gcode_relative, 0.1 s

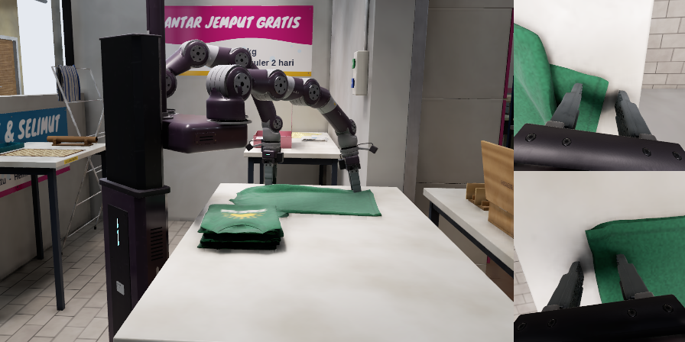R 639 -226 17, 9 -19 -98, -72 -69 7, 49. L 455 41 22, -6 -5 -100, 85 51 -8, 49. Base. Camera -821 -1268 400, 67 72 -18, 74 -68 1

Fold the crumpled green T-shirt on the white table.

T1 G91 G1 X0.0 Y0.0 Z0.0 A0.0 B0.0 C0.0 S49.5
T2 G91 G1 X-0.5 Y-0.1 Z-1.0
